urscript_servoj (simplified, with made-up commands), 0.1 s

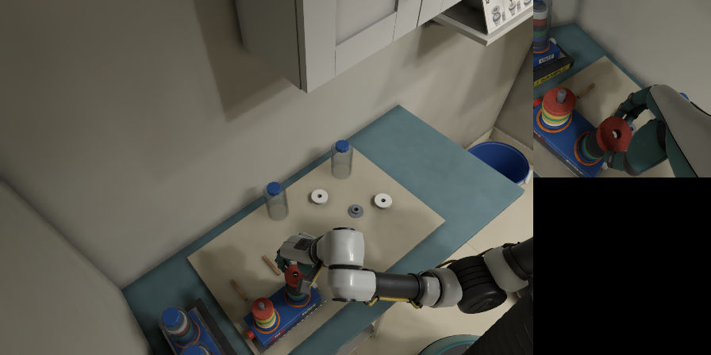R joints 38 -5 82 -26 -89 42, 606 -256 1049, 7 7 -99, 71 -70 0, 42, tips 15 15 124, 24 73 126, 6 72 126, -10 43 56, -22 42 51. Torso joints 446. Base. Camera 602 147 1965, 4 -60 -80, -99 9 -12
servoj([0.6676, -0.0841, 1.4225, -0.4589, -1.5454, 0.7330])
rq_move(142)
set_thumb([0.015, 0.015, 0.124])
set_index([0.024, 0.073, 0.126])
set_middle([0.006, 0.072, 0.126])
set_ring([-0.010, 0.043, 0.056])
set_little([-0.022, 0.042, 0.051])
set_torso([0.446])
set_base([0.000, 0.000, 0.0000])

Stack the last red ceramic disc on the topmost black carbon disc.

servoj([0.6575, -0.0751, 1.4050, -0.4508, -1.5203, 0.7430])
rq_move(183)
set_thumb([0.016, 0.026, 0.123])
set_index([0.023, 0.067, 0.125])
set_middle([0.006, 0.067, 0.124])
set_ring([-0.010, 0.043, 0.055])
set_little([-0.021, 0.041, 0.051])
set_base([0.000, 0.000, -0.0002])
